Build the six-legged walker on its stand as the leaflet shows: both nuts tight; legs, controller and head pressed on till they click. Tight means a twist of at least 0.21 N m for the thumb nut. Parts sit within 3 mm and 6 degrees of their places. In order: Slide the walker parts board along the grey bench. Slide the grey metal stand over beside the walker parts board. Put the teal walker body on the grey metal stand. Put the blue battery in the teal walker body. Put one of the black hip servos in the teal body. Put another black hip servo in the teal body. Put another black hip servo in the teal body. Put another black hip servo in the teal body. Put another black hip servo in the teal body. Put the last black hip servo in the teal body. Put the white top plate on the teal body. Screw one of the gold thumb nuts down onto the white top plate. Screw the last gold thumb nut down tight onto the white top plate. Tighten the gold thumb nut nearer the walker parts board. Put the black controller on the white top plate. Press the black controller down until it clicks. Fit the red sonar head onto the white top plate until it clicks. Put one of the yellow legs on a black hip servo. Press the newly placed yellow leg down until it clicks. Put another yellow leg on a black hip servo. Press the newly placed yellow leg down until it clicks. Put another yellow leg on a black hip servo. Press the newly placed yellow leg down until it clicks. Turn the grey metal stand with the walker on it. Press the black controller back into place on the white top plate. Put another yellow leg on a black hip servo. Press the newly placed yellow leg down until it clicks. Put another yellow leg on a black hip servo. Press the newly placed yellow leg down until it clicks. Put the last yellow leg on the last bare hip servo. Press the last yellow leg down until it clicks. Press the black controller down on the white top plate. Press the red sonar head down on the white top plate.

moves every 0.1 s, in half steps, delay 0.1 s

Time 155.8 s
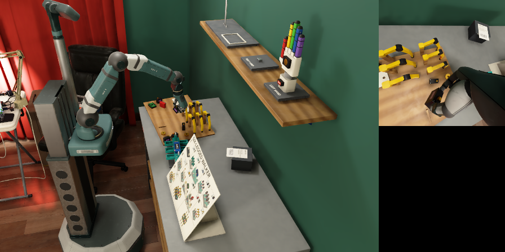C535 R486773681461581544562558447022t515521624i515570625m507545563e415674635

R506500455496536511500
R506500455496534511500
R506500455496536511500
R505500458496534511500
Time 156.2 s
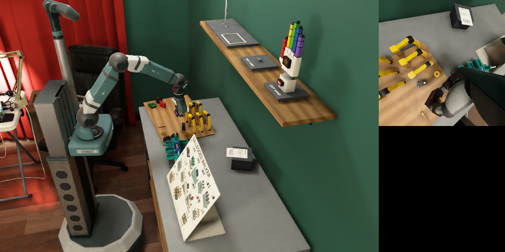C535 R488773671468580551541560431022t515521624i515570625m507545563e416674632

R503500475498520507500
R501500492
R500500500500500500500
hold
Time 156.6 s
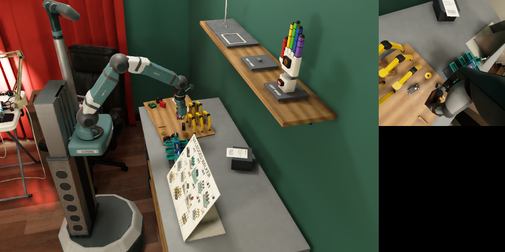C535 R489774666473580554526560425021t515521624i515570625m507545563e418674630

R500500497498502501500
R501500482498514504500
R503500465496528508500
R506498455495536509500
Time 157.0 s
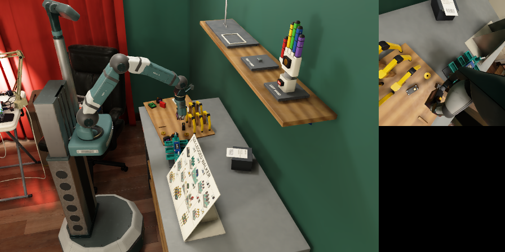C535 R489774664474580555522560423021t515521624i515570625m507545563e418675630

R506498455493536511500
R505500458493536511500
R505500458493536511500
R505500458492534509500
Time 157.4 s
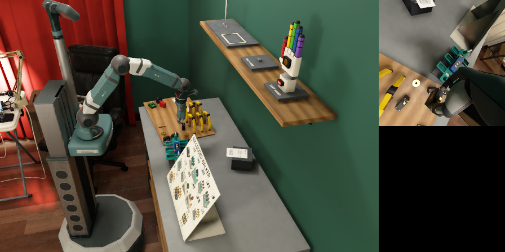C535 R490774655483581556496557418021t515521624i515570625m507545563e420675627

R505498458492534509500
R505498458490536510500
R505500458490536510500
R505500458490534510500
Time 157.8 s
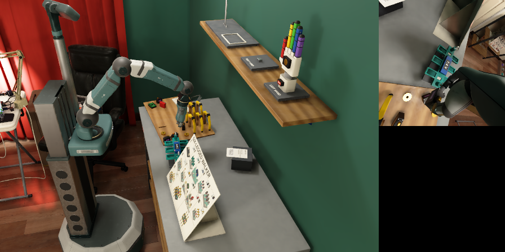C535 R492773645492583555471550419021t515521624i515570625m507545563e422677624

R505500458490534510500
R505500458490534510500
R505498458489534511500
R505498461489534511500
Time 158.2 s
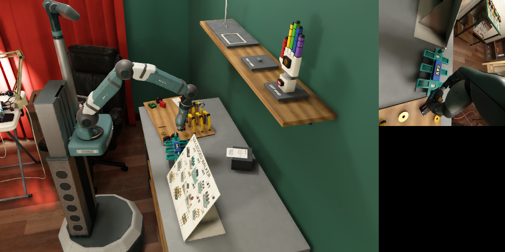C535 R494774635500587550447542426021t515521624i515570625m507545563e426679621

R507500459487534510500
R507500459487534510500
R507500457487534510500
R508498458486532511500
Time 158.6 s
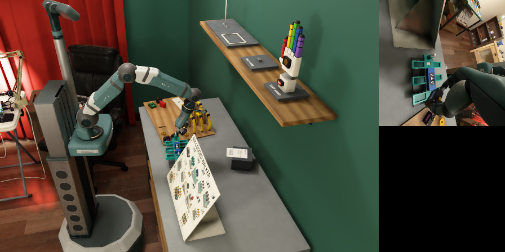C535 R495774626504591541426531440021t515521624i515570625m507545563e429682617

R507498459487532513500
R507500459486532511500
R508500458486532511500
R508500458484532512500
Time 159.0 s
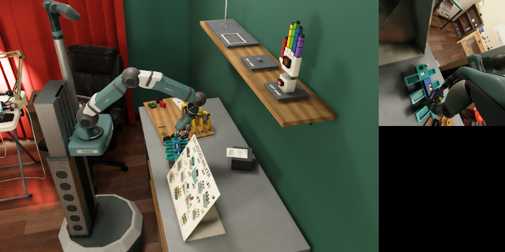C535 R497773616505595531412519457021t515521624i515570625m507545563e434686614

R508502458484532512500
R508510458484532512500
R508520461484530512500
R508544474491520507500
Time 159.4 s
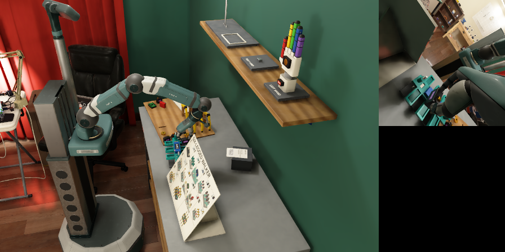C535 R498774606503598519403507479021t515521624i515570625m507545563e439693610

R504564489495508504500
R499560498
R498544501
R500522500
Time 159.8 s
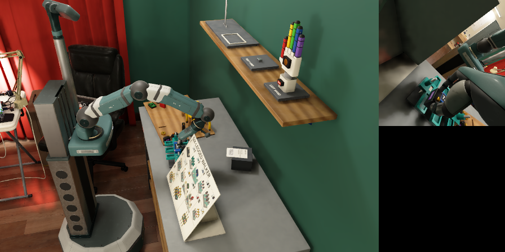C535 R499786602500599514401501488021t515521624i515570625m507545563e444701608

R501506502
hold
hold
hold
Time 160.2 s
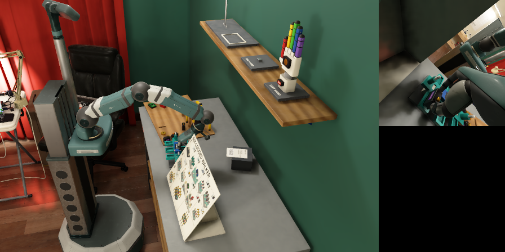C535 R499788603500599514401502488021t515521624i515570625m507545563e445702608

R503494500500500510500
R508492501500500520500
R507502502499500516500
R503510500
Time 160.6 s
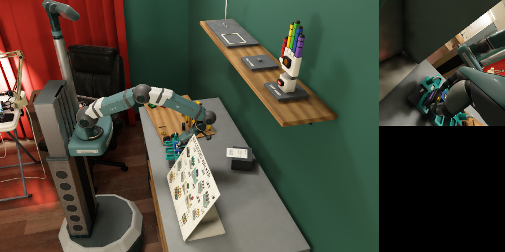C535 R500787603493599514401495488021t515521624i515570625m507545563e447707608

R499508498
R500506497
R502504496500500500500
R502500493
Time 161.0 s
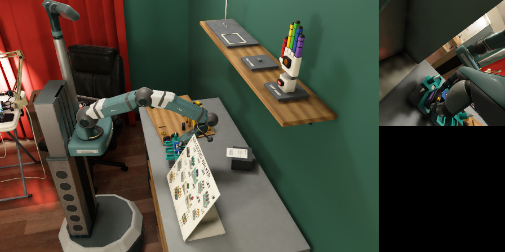C535 R500789603491599514401492488021t515521624i515570625m507545563e449710608

R505500496
R507500499
R501502502499500493500
R496504501499500486500
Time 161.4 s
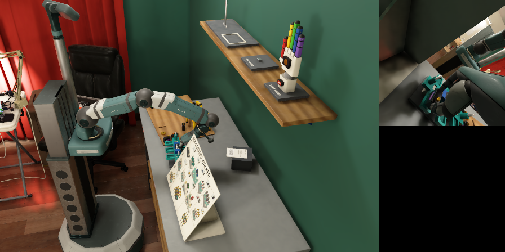C535 R501789602490598515401492488021t515522624i515571625m507545563e449711607

R491504502499500486500
R492504503499500488500
R496506501499500493500
R497508500
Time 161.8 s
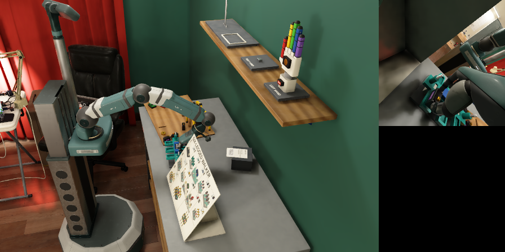C535 R500790603499599514401501488021t515522624i515571625m507545563e446704608

hold
R500504500
hold
hold
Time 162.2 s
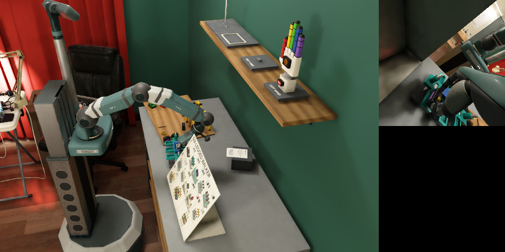C535 R499791603501599514401502488021t515522624i515571625m507545563e445703608

Rt501510498i502490498
Rt499500500i500499500
Rt500498500i500502500
Rt500497500i499504500
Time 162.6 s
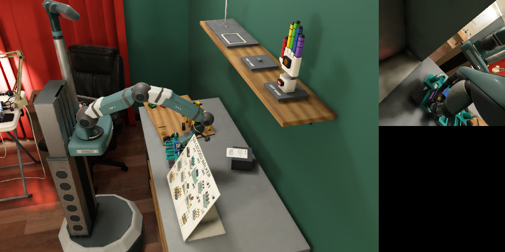C535 R499791603501599514401502488023t515521624i515571625m507545563e445703608

Rt501495500i500506500m500499503
Rt501495500i500506500m500499507
Rt500497500i500503500m500498507
Rt500499500i500501500m500499507
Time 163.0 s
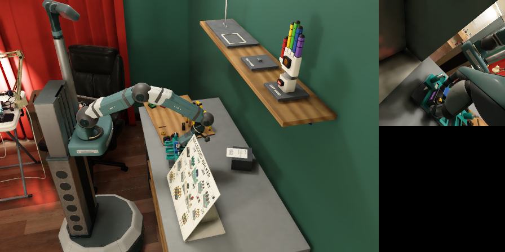C535 R499792603501599514401502488030t515516624i515577625m507544566e445703608

R500490500m499500505
R500472500
R500450500t500498500i500502500
R500434500m500500501
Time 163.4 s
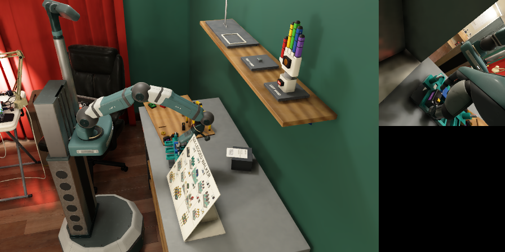C535 R499789603501599514401502488031t515515624i515578625m506543573e445702608

R499432506503494498500
R499442516508486494500
R502458526513478490500
R503480530514472489500
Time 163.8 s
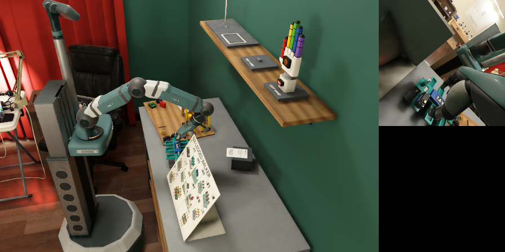C535 R499775604502599516402505483034t515513624i515580625m506543574e441695609

R503496533516470488500
R503502533516468488500
R503500533516468488500
R503500533516468488500
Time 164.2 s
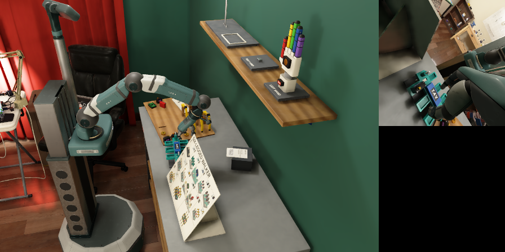C535 R500773612506596528408517463034t515513624i515580625m506543574e437690612

R503500533513468487500
R503500533513468487500
R503500533513466487500
R503502533511466489500
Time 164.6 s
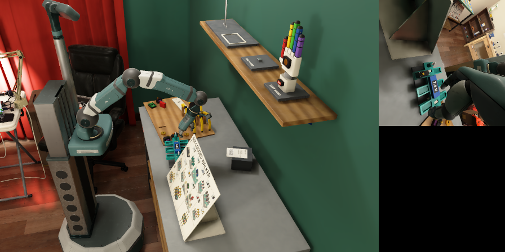C535 R501773620506592540422529445034t515513624i515580625m506543574e434686615

R505500532511468489500
R506500534511466489500
R506500534511466489500
R505500532511466489500
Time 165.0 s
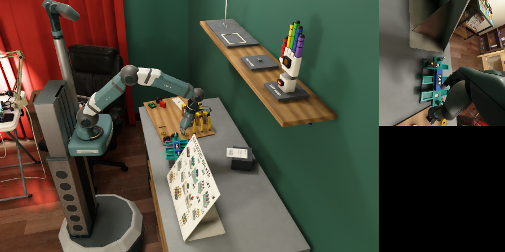C535 R502773628502587549441541431034t515513624i515580625m506543574e431684617

R503500533509466488500
R504500535509466488500
R506500534509466488500
R506500534509466488500
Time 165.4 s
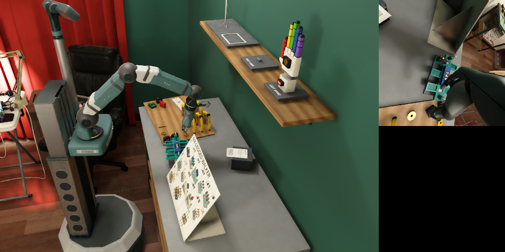C535 R502773636496583555464550422034t515513624i515580625m506543574e429682620

R506500534507466489500
R504500535507466489500
R504500535507466489500
R504500535506466488500
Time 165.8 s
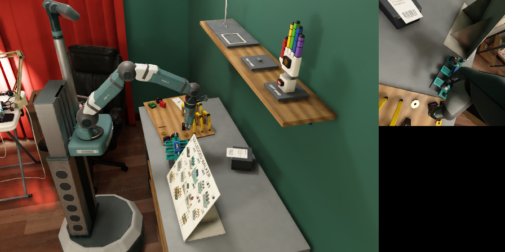C535 R503773643488581558489557418034t515513624i515580625m506543574e428681622

R507500535506464488500
R507500535506464488500
R506500534504466489500
R504498535504466489500
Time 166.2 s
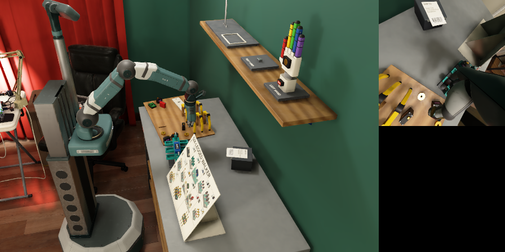C535 R504773651479580557516560422034t515513624i515580625m506543574e427680625

R505498536503466488500
R505500536503466488500
R504500538503464488500
R504500538503464488500
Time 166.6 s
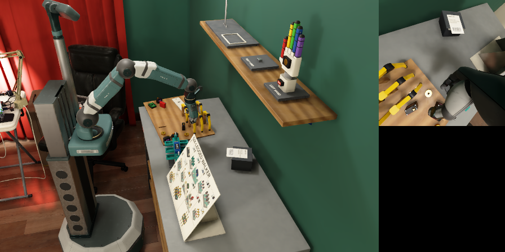C535 R505773659472580553540560431034t515513624i515580625m506543574e426680628

R504498538501466489500
R504498538501466489500
R504500538500464487500
R504500538500464487500
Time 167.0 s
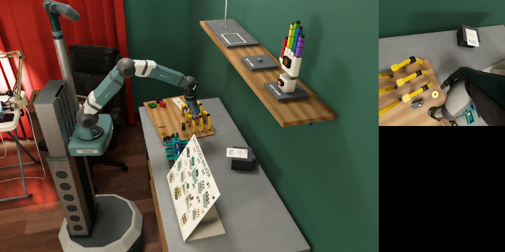C535 R506773666465582545562556445034t515513624i515580625m506543574e425680630

R504498538500466487500
R504498538500466487500
R502500529500474490500
R501500514501488494500
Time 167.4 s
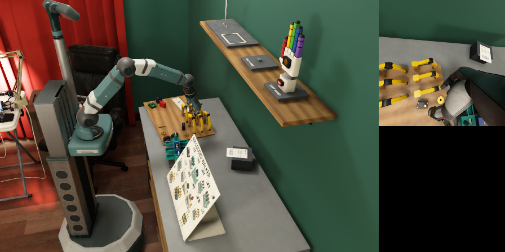C535 R506773674462586535579550464034t515513624i515580625m506543574e425681633

hold
hold
hold
R501500517501486494500
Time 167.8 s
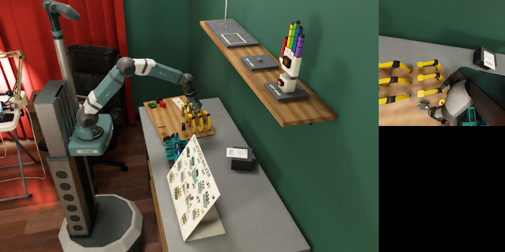C535 R506773676462586533582548468034t515513624i515580625m506543574e424681634

R502500532499470488500
R502498539497466487500
R504498538497466487500
R502500539496466485500
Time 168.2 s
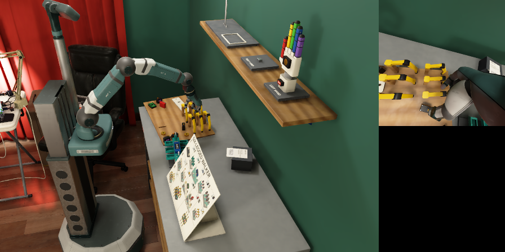C535 R507773681463589526589542482034t515513624i515580625m506543574e424681636

R502500539498466484500
R501498540498466484500
R499498538496466485500
R501498537496466485500
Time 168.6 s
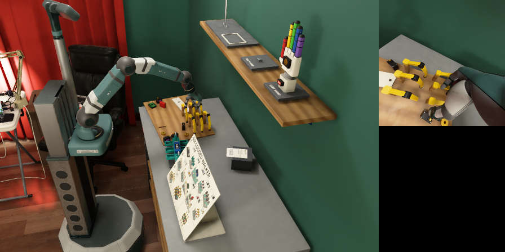C535 R508773689468593515595532506034t515513624i515580625m506543574e424682639

R501498540497466482500
R501498540497468482500
R499500538495468484500
R499500538495468484500
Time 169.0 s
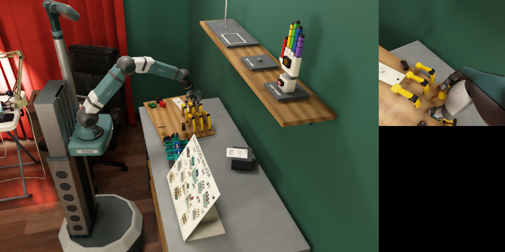C535 R508773696477597505594521529034t515513624i515580625m506543574e423683642

R499500538495468484500
R499500538494468482500
R499500538495468481500
R499498541495468481500
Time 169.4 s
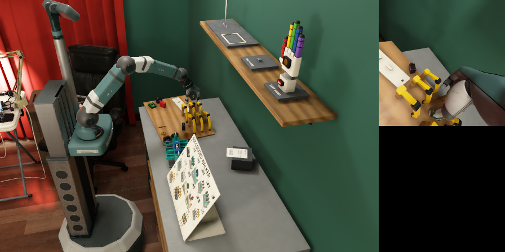C535 R509773704489599496586512550034t515513624i515580625m506543574e422684645

R498498540492470481500
R499500538492470481500
R499502538492470481500
R499500538494470479500
